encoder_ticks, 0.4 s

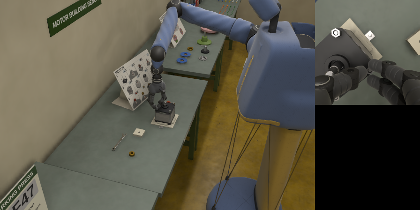R joints 102 25 -111 114 -71 3 142, 658 -44 132, 0 1 -100, 82 58 0, 0, tips 0 -12 176, 15 10 177, -15 10 178. Torso joints 754. Base. Camera 417 1676 1319, 11 -82 -56, -99 -14 0
3204,2334,780,3347,1245,2078,3667,0,0,-12,176,15,10,177,-15,10,178,754,0,0,2048

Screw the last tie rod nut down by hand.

3233,2324,742,3343,1282,2094,3202,13,0,-18,176,15,17,178,-15,17,178,753,0,0,2048
